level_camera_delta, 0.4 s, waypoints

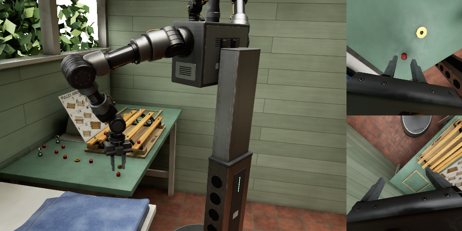R 128 79 1852, 0 100 0, -70 0 -72, 110. L -230 611 1157, 1 100 0, 91 0 42, 36. Base. Camera 642, 1 30 96, 100 -3 0

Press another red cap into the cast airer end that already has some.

R500500500 L498529502500500501500 B500500500
